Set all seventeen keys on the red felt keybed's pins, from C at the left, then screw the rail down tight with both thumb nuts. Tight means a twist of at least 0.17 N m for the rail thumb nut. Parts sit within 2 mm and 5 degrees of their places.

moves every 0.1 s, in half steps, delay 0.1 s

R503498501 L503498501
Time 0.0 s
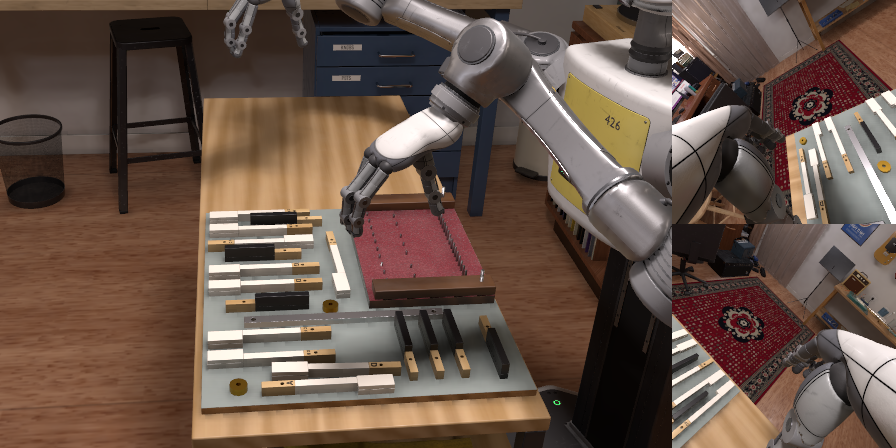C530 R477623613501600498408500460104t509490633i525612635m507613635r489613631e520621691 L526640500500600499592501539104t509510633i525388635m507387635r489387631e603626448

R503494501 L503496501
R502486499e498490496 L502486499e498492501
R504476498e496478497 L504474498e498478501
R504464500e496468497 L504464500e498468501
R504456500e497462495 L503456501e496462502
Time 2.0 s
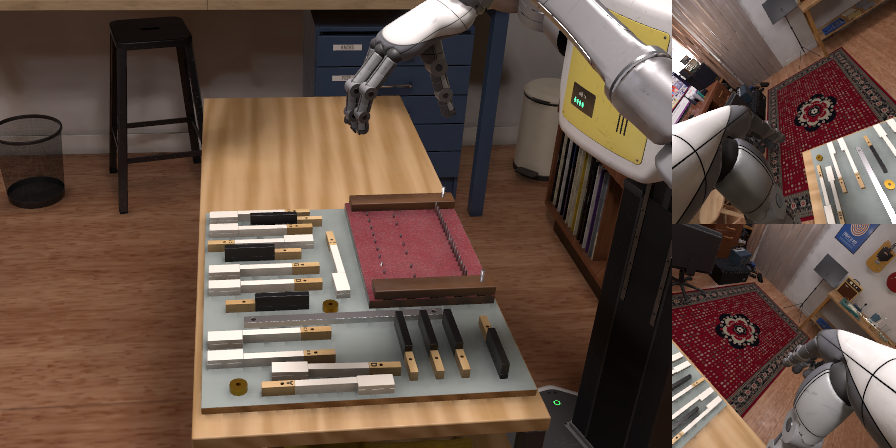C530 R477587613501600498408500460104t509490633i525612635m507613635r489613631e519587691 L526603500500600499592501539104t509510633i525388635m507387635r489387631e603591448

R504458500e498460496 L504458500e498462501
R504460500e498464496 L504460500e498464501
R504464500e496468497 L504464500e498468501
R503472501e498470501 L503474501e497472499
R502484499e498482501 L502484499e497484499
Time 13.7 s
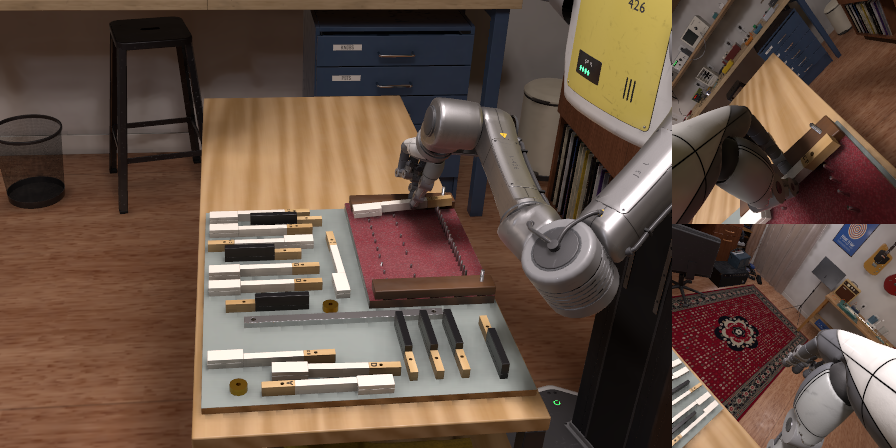C530 R477576613501600498408500460104t509490633i525612635m507613635r489613631e519574691 L542688594480598503512506401000t517461634i517437635m507451568r489454560e584653490

Lt501488496
Lt501491497i501508497
Lt500497499i500503499
L502500499t500501500i500499500
hold
Lt500501500i500499500
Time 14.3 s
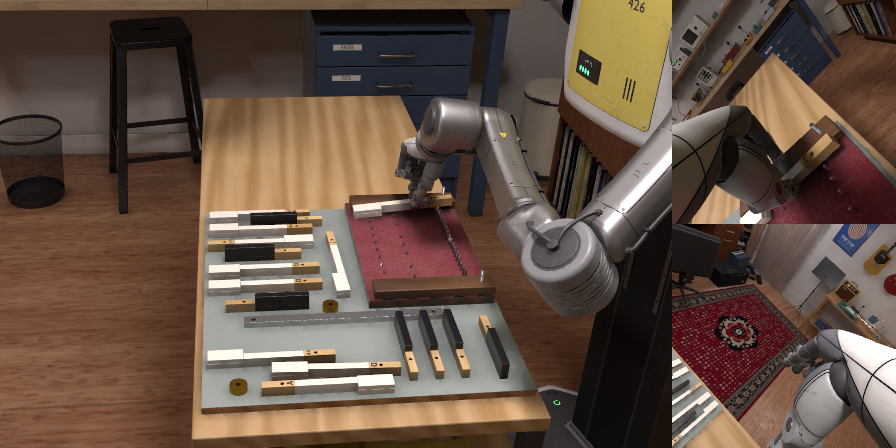C530 R477576613501600498408500460104t509490633i525612635m507613635r489613631e519574691 L542688594480598503512506401002t516462634i517436635m507451568r489454560e584653490

Li500499500
Lt500501500i500498500
Lt500501500i500497500
hold
L502494499t500501500i499496501
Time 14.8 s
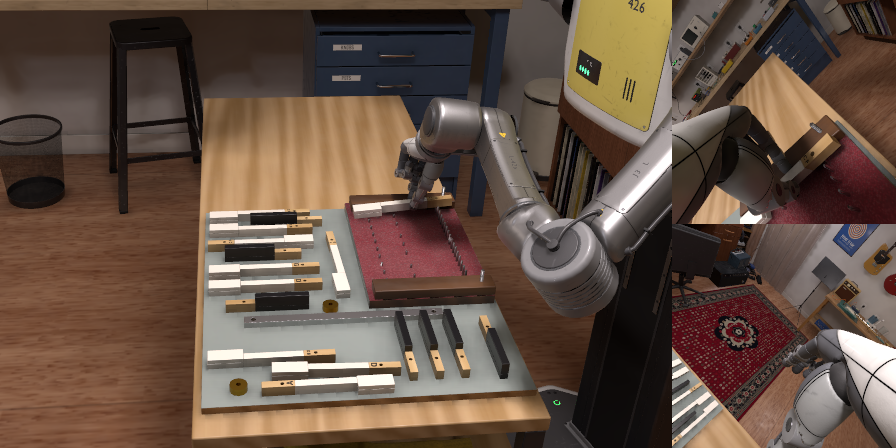C530 R477576613501600498408500460104t509490633i525612635m507613635r489613631e519574691 L541688594480598503512506401004t516464634i517435634m507451567r489454560e584653490

L501486497
L496472491t499502500i499499500m500501503r500501503
L485464483501500497500t500503500m500501505r500502506
L459470459500500496500m500501509r500503507
L436482437499500494500m500500506r500501506e487452467
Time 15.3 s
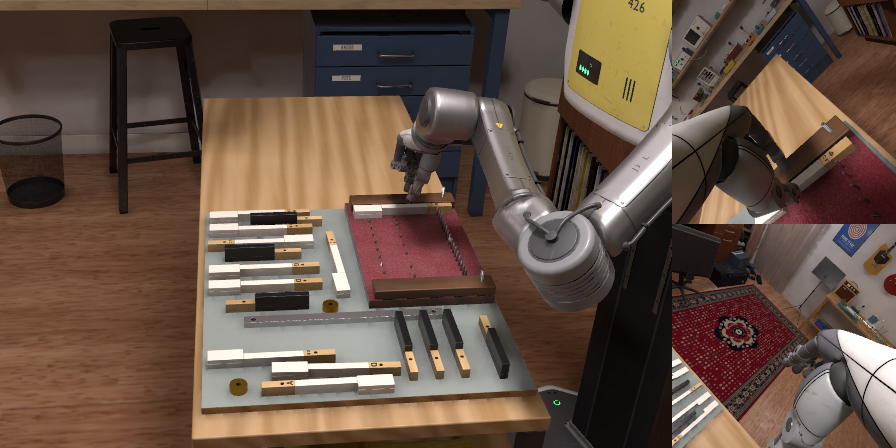C530 R477576613501600498408500460104t509490633i525612635m507613635r489613631e519574691 L538682592481598503512506401008t516466634i516432635m507452571r489456565e582649488

L421490424499498494500m499500504r500500505
L417494422499498494500m499500502r500500503
L418496419499500494500m500500502r500500502
L419498421499500494500m500500502
L418498419498500492500i500500501m500500502
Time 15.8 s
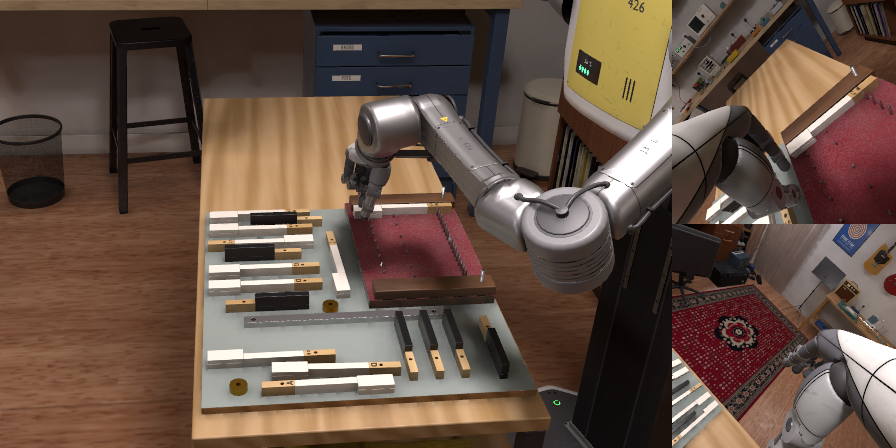C530 R477576613501600498408500460104t509490633i525612635m507613635r489613631e520574691 L516681571487599503513504401008t516467634i516432635m507453577r489456571e578636479

L417496417498500492500m500500502
L416496418499500494500m500500502
L416498420499498494500
L418500419497498495500
L422502422497500495500
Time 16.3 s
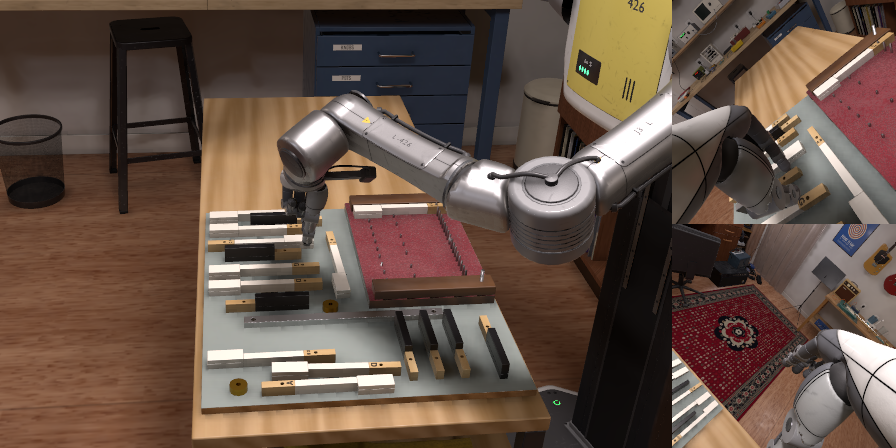C530 R477576613501600498408500460104t509490633i525612635m507613635r489613631e520574691 L493681549495600502514503401009t516467634i517432636m507453580r489456571e572626481

L433506432497500495500
L447512447
L470520470
L492522488497500499500
L503514496
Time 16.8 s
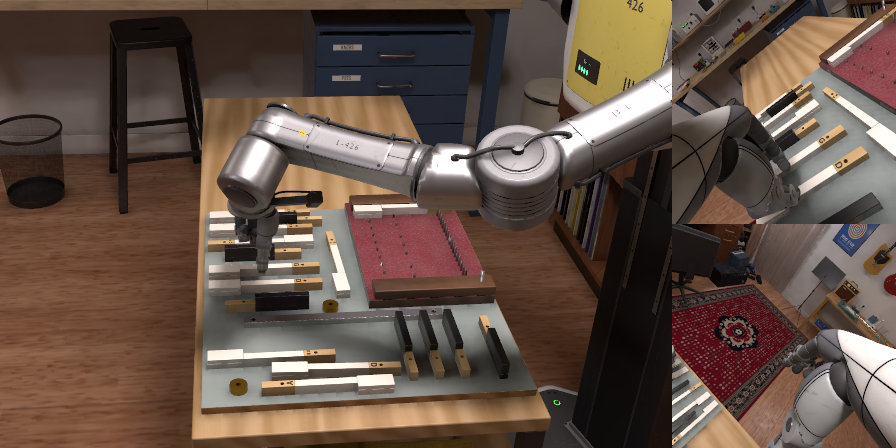C530 R477576613501600498408500460104t509490633i525612635m507613635r489613631e520574691 L479685535499600502513502401009t516467634i517432636m507453580r489456571e563622493

hold
hold
hold
L504512503499498503500
L504524505497498504500
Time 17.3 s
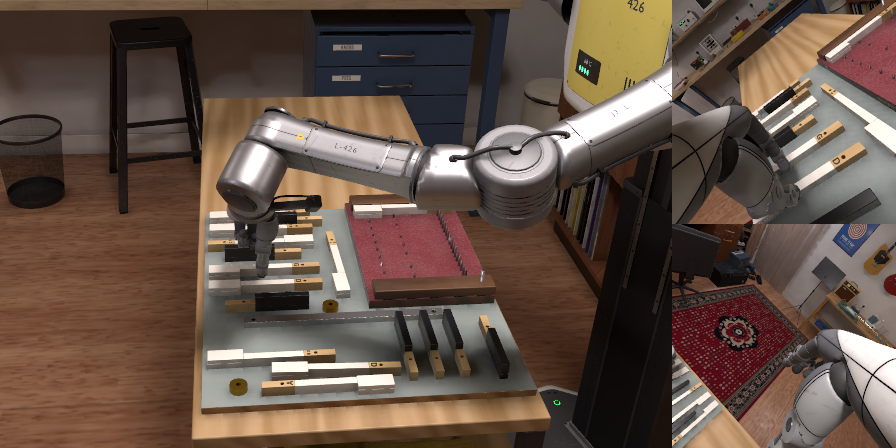C530 R477576613501600498408500460104t509490633i525612635m507613635r489613631e520574691 L478686535499600501513501401009t516467634i517432636m507453580r489456571e563622494

L505530502
L504528500
L504522500
L504514500t500499500i500503499
Lt501496501i501506500
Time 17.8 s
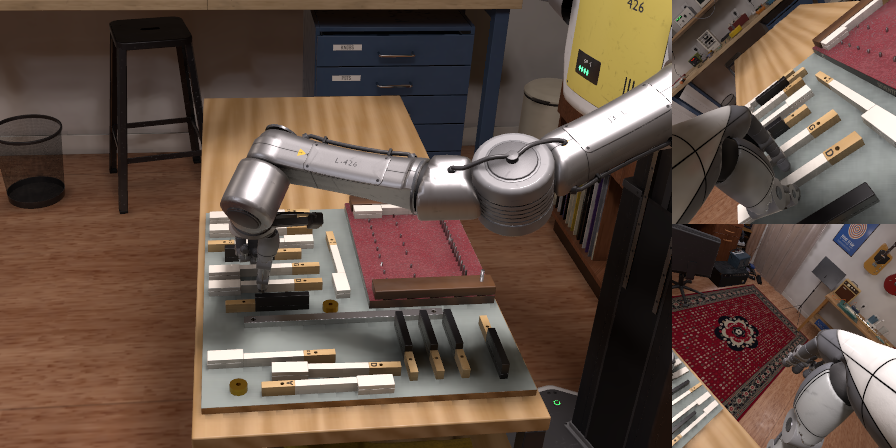C530 R477576613501600498408500460104t509490633i525612635m507613635r489613631e520574691 L478694536498600500514500401008t516467634i517432636m507453580r489456571e563626496

Lt501496500
Lt501496500i501505500
Lt501495500i500506500
Lt500498499i500504499
Lt501493498i501508497m500500499r500500499
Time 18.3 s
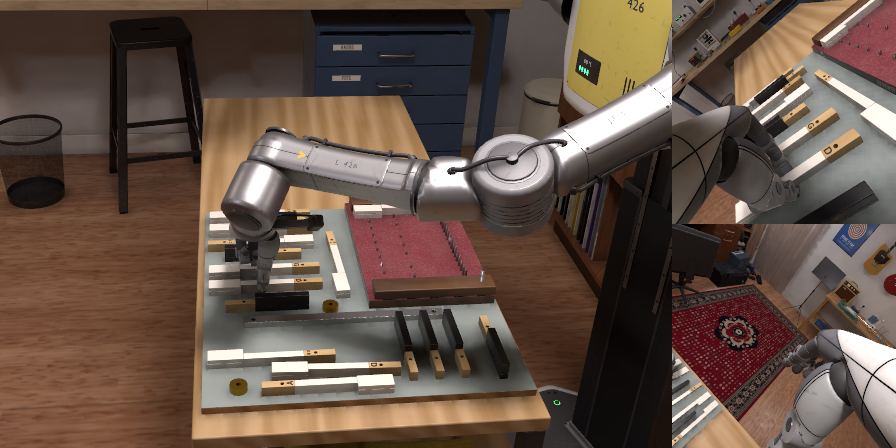C530 R477576613501600498408500460104t509490633i525612635m507613635r489613631e520574691 L479694536498600500514500401002t516463635i517438637m507453580r489456571e563627497

Lt501488496i502512495m500500496r500500497
Lt501486495i502512495
L504490500t501486496i502512496m500500497r500500497
L504480500t501486496m500500497r500500497
L504458498t501487496m500500497r500500497
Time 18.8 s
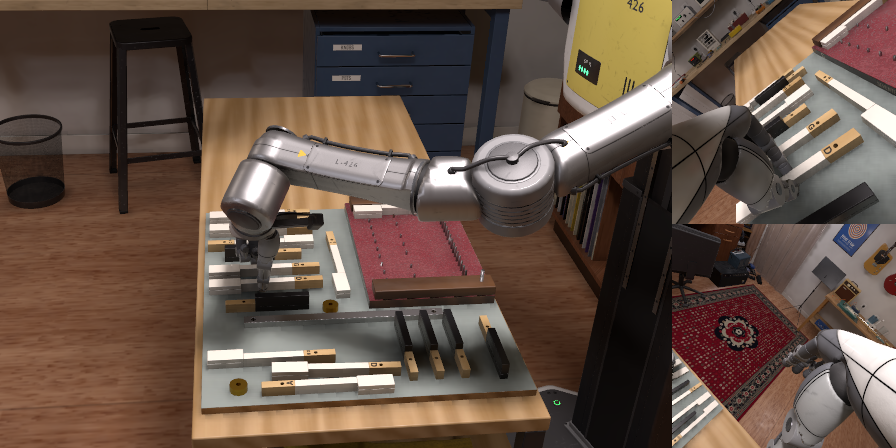C530 R477576613501600498408500460104t509490633i525612635m507613635r489613631e520574691 L479693536498600500514500401000t516462634i517439636m507453576r489456568e563627496

L508438503t501487496i502513495m500500497r500500497e496470482
L530432526t501487496m500500497r500499497
L556442549t501487496m500500497r500499497
L581466566502500499500t500487496m500500497r500499497
L595488575t500487496m500500497
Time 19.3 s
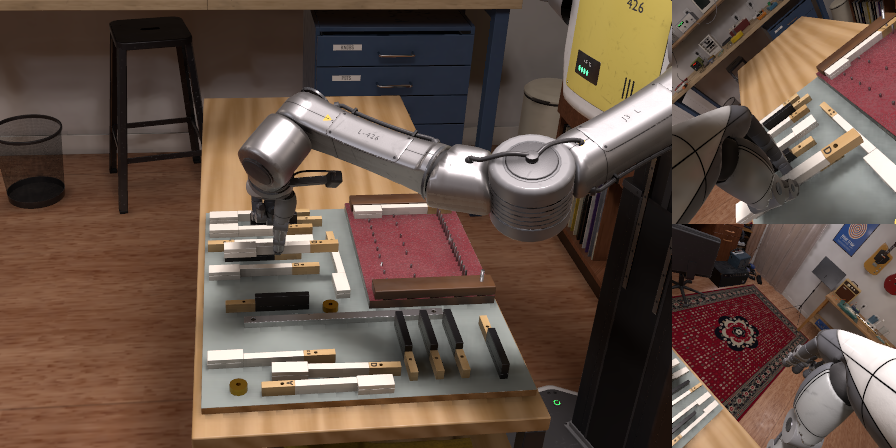C530 R477576613501600498408500460104t509490633i525612635m507613635r489613631e520574691 L486679543497600499514500401000t516462634i517439635m507452571r489455563e566622487

L600498582504500498500t500487496m500499497r500499498e529522471
L599500584t500487496
L599500584504500500500t500487496r500498499
L598498582t500487496
L601500583t500487496
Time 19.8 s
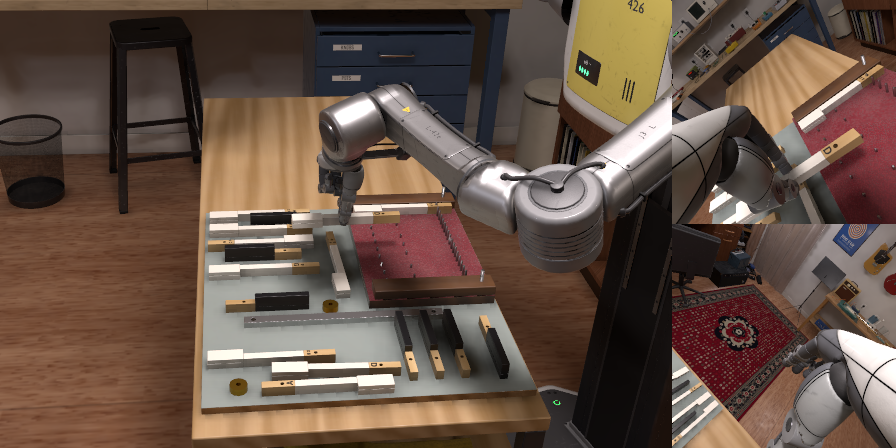C530 R477576613501600498408500460104t509490633i525612635m507613635r489613631e520574691 L512678565497600501515502401001t516462634i517439635m507451568r489453560e574628479

L598500582t500487496
L588504576t500487496
L573508563504500498500t500487496
L547518540t500487496
L525522519t500487496
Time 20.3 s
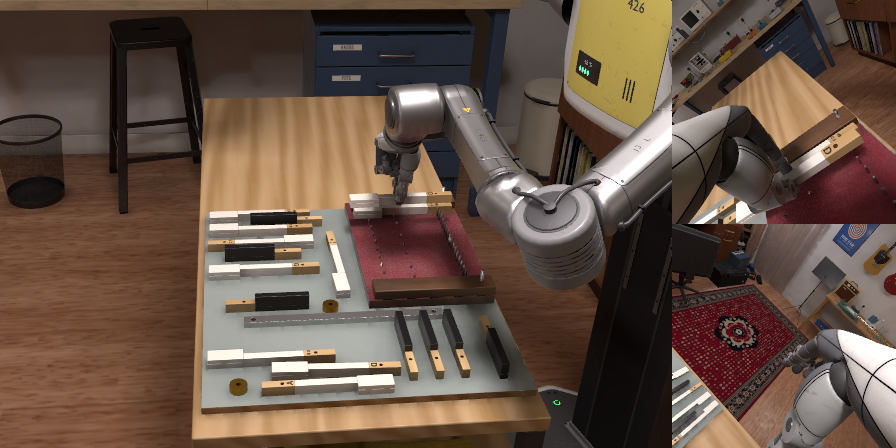C530 R477576614501600498408500460104t509490633i525612635m507613635r489613631e519574691 L535680585498600502515503401001t516462634i517439635m507451568r489453560e576637483

L511514506t500487496
Lt500487496
Lt500487496
Lt500487496
L502500499501500502500t500487496
L502506499500498504500t500487496
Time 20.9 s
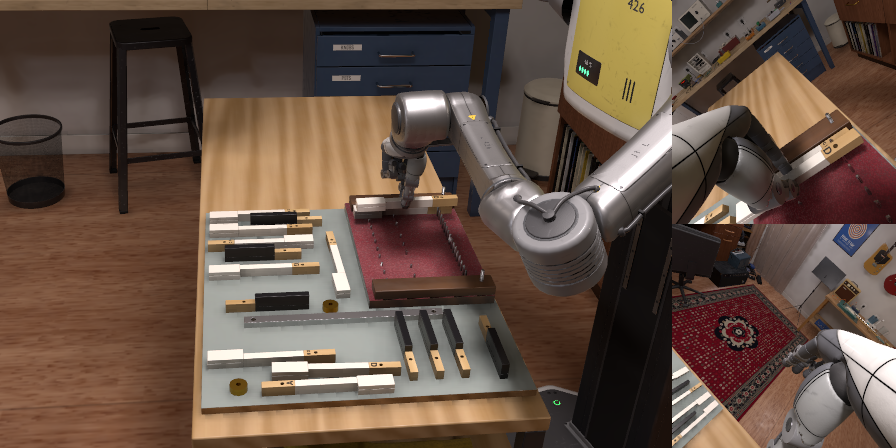C530 R477576613501600498408500460104t509490633i525612635m507613635r489613631e519574691 L537683587498600503515503401001t516462634i517439635m507451568r489453560e577640484

L502512499500498504500t500487496
L504510498t500487496
L504508498t500487496
L504508498t500487496
L503510501t500487496
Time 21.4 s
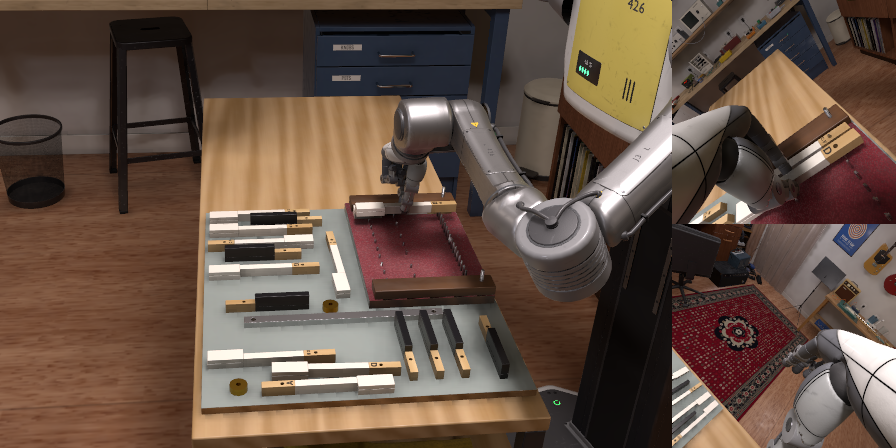C530 R477576613501600498408500460104t509490633i525612635m507613635r489613631e519574691 L537686587496600503515504401001t516462634i517439635m507451568r489453560e579642484

L503510501500502500500t500487496
L503510501t500487496
L503510501500502500500t500487496
L504510500t500487496
L504506498t500487496
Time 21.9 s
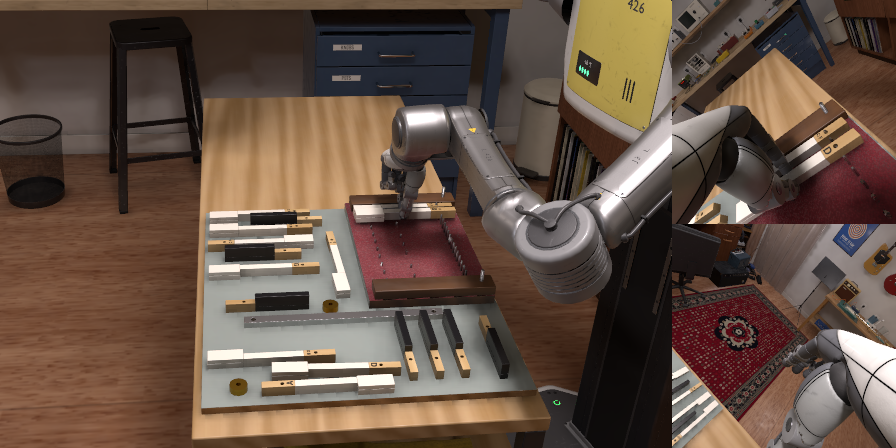C530 R477576613501600498408500460104t509490633i525612635m507613635r489613631e519574691 L536689587496600503514504401001t516462634i517439635m507451568r489453560e579644485

Lt499487496
Lt499487496
Lt499487496
Lt500490497i502510497
Lt500497499i501503499
Lt500501500i500499500
hold
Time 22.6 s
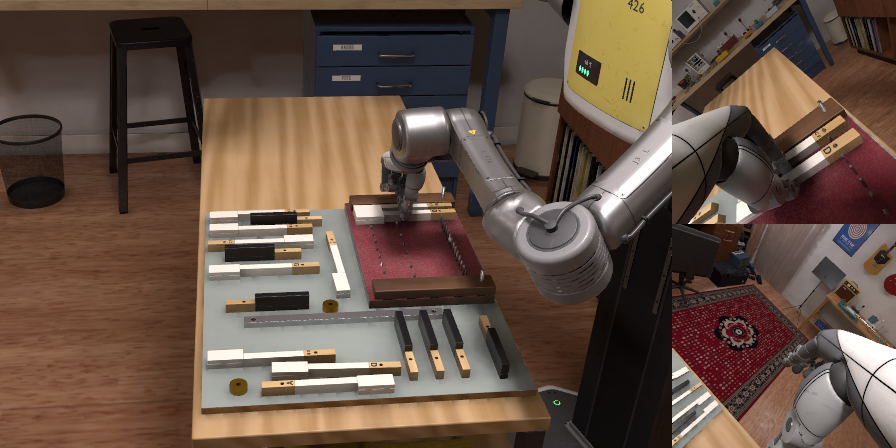C530 R477576613501600498408500460104t509490633i525612635m507613635r489613631e519574691 L537690587496600503514504401001t516463634i518438636m507451568r489453560e580644485

Lt500501500
Lt500501500i500499500
Lt499503500i499497500
Li499496500
Lm500500501r500501501
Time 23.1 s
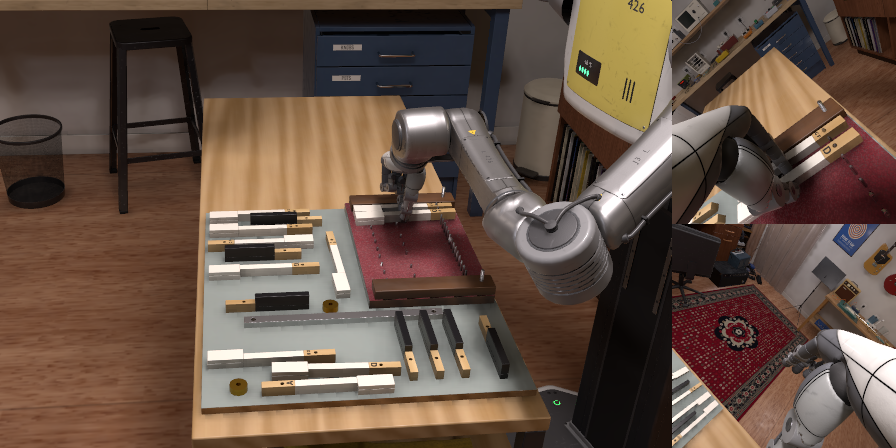C530 R477576613501600498408500460104t509490633i525612635m507613635r489613631e519574691 L537690587496600503514504401005t516465634i517436636m507451568r489453560e580644485

Lt500500499m500502503r500502504
Lt500499500i500498500
L503492501t500501500i500496500m500502504r500502505
L502484499m500500507r500501505
L498468496499494498500t500501500i499495500r500501506
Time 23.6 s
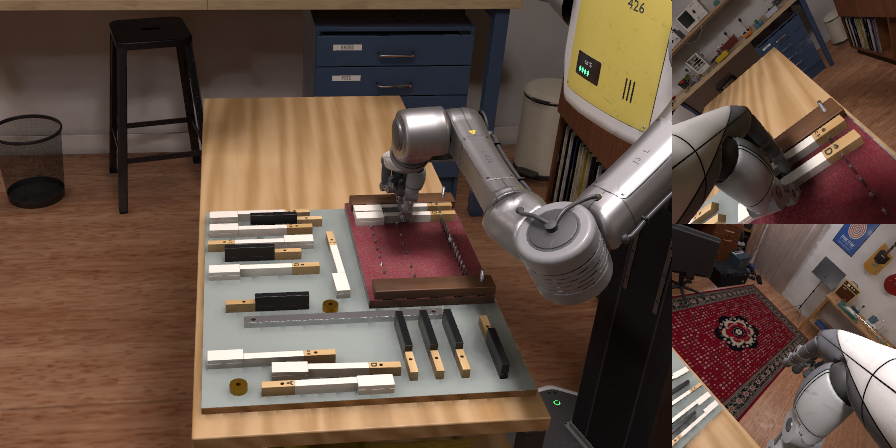C530 R477576613501600498408500460104t509490633i525612635m507613635r489613631e519574691 L537689587496600503514503401007t516467634i517434635m507453571r489455564e579644485

L495454489499484498500i499499500m500499505
L481460474500464500500r500501503
L466476456500444500500i500502500m499500502
L460488448500432500500m499500502r500500501
L461496445500428500500
